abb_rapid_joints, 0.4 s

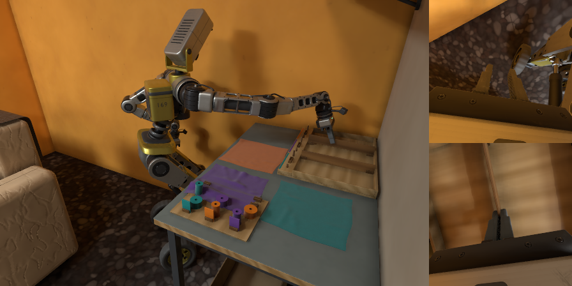R joints 83 30 -80 39 60 -77 59, 658 -400 789, 26 -31 -91, -76 -66 0, 3. L joints -63 15 0 127 0 -69 20, 30 288 510, -8 14 -99, 11 -98 -15, 30. Torso joints 257. Base. Camera -246 -1251 1321, 31 84 -44, 94 -35 -1
T_ROB_R: MoveAbsJ [83.4,30.5,-79.7,39.0,60.5,-77.3,59.4], vmax, fine, tool0;
T_ROB_R: g_MoveTo 3.0;
T_ROB_L: MoveAbsJ [-63.2,14.7,0.2,127.0,0.0,-69.5,19.6], vmax, fine, tool0;
T_ROB_L: g_MoveTo 30.0;
Set_torso [256.9];
Set_base [0.0,0.0,0.0];

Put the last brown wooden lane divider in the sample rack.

T_ROB_R: MoveAbsJ [83.2,30.9,-79.6,39.5,60.5,-77.0,59.0], vmax, fine, tool0;
T_ROB_R: g_MoveTo 0.0;
